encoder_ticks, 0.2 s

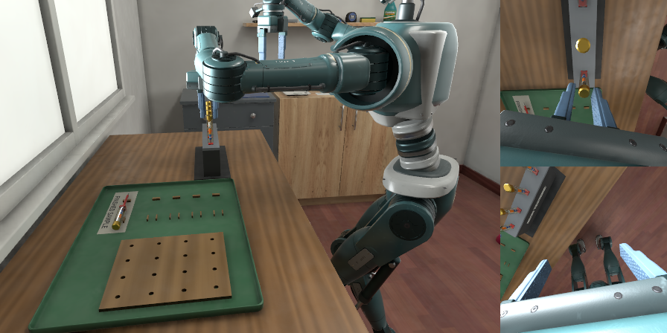R joints 103 10 -69 85 -78 114 -100, 417 -3 331, 0 0 -100, 0 -100 0, 110. L joints 87 49 -76 97 -91 102 164, 480 249 187, 0 0 -100, -90 -44 -1, 26. Torso joints 382. Base. Camera -187 1048 442, 51 -77 -38, -84 -55 0
3218,2166,1268,3018,1157,3347,908,110,3042,2608,1185,3153,1017,3212,3910,26,382,0,0,2048

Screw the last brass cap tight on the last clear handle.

3218,2166,1268,3018,1157,3347,907,110,3042,2608,1185,3153,1017,3212,3910,10,382,0,0,2048
